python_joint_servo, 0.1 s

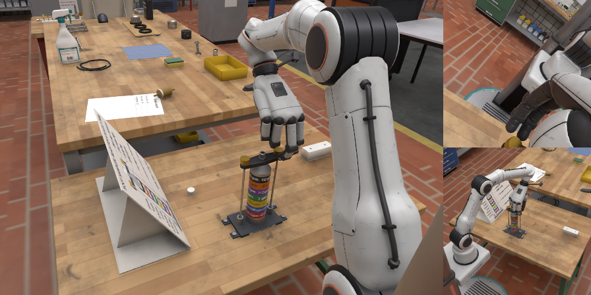R joints 8 29 79 -59 138 117, 530 -116 250, 0 0 -100, -100 -5 0, 31, tips 21 40 176, 34 92 178, 9 92 178, -14 57 93, -31 56 84. Torso joints 505. Base. Camera -100 295 725, 78 -30 -55, -34 -94 3
arm.servo_j([0.147, 0.509, 1.385, -1.036, 2.407, 2.035])
arm.gripper.move(0.031)
arm.move_thumb(0.021, 0.040, 0.176)
arm.move_index(0.034, 0.092, 0.178)
arm.move_middle(0.009, 0.092, 0.178)
arm.move_ring(-0.014, 0.057, 0.093)
arm.move_little(-0.031, 0.056, 0.084)
torso.move(0.505)
base.move(0.000, 0.000, 0.000)

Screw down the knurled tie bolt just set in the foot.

arm.servo_j([0.130, 0.495, 1.401, -1.062, 2.390, 1.987])
arm.move_index(0.034, 0.093, 0.178)
arm.move_little(-0.030, 0.056, 0.085)
